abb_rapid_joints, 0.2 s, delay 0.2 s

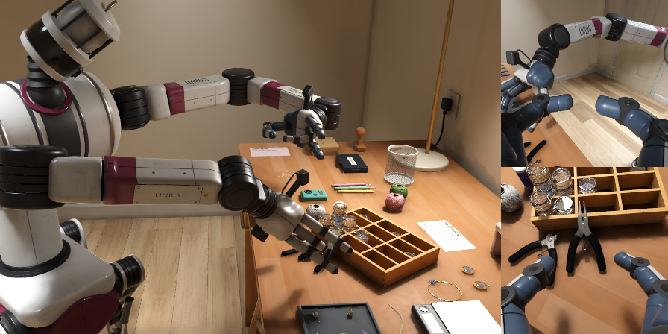R joints 138 -7 73 53 -52 -39 61, 786 236 72, 19 69 -69, 96 -27 0, 65, tips 0 -42 145, 23 102 129, 0 40 147, -23 102 129. L joints 141 81 74 88 3 -78 -4, 629 336 219, 8 -100 0, -100 -8 0, 21, tips 0 20 129, 23 -102 129, 0 -19 131, -23 -103 129. Torso joints 5. Camera 1234 -459 576, -60 70 -39, 76 66 0
T_ROB_R: MoveAbsJ [137.9,-6.6,73.4,52.7,-51.8,-38.9,61.2], vmax, fine, tool0;
T_ROB_R: g_MoveTo 65.0;
T_ROB_R: Set_thumb [0.0,-42.2,145.2];
T_ROB_R: Set_index [23.0,102.4,129.1];
T_ROB_R: Set_middle [0.0,40.5,147.0];
T_ROB_R: Set_ring [-23.0,102.4,129.1];
T_ROB_L: MoveAbsJ [141.4,81.0,74.2,88.2,2.8,-78.3,-3.5], vmax, fine, tool0;
T_ROB_L: g_MoveTo 21.0;
T_ROB_L: Set_thumb [0.0,20.0,128.8];
T_ROB_L: Set_index [23.0,-102.4,128.9];
T_ROB_L: Set_middle [0.0,-18.7,130.9];
T_ROB_L: Set_ring [-23.0,-102.5,129.2];
Set_torso [5.2];

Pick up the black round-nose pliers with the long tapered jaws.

T_ROB_R: MoveAbsJ [135.3,-9.9,73.4,47.3,-51.4,-39.2,58.7], vmax, fine, tool0;
T_ROB_R: g_MoveTo 64.9;
T_ROB_R: Set_thumb [0.0,-42.9,144.9];
T_ROB_R: Set_index [23.0,103.0,129.1];
T_ROB_R: Set_middle [0.0,40.9,146.8];
T_ROB_R: Set_ring [-23.0,103.0,129.0];
T_ROB_L: g_MoveTo 21.5;
T_ROB_L: Set_thumb [0.0,19.9,128.9];
T_ROB_L: Set_index [23.0,-102.1,129.4];
T_ROB_L: Set_middle [0.0,-18.8,130.9];
T_ROB_L: Set_ring [-23.0,-102.9,129.1];
